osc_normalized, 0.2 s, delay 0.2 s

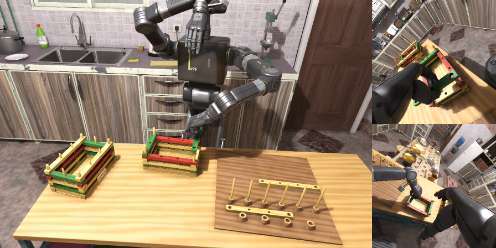R 367 49 502, 0 0 -100, 100 0 0, 96, tips 15 -12 123, 21 106 124, 4 106 125, -13 107 122, -28 104 102. L 549 96 161, 1 -2 -100, -4 100 -2, 18, tips 15 -30 124, 24 -63 125, 6 -62 125, -10 -42 56, -22 -42 51. Base. Camera 1446 273 806, -82 -21 -54, -26 97 2

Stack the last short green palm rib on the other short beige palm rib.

[-0.002, 0.002, 0.000, 0.000, 0.000, 0.000, -1.00, 0.000, 0.000, 0.000, 0.000, 0.000, 0.000, 0.000, 0.000, 0.000, 0.000, 0.000, 0.000, 0.000, 0.000, 0.000, 0.001, -0.001, -0.002, 0.001, -0.006, 0.000, 0.94, 0.000, 0.000, 0.000, 0.000, 0.000, 0.000, 0.000, 0.000, 0.000, 0.000, 0.000, 0.000, 0.000, 0.000, 0.000, 0.000, 0.000, 0.000]
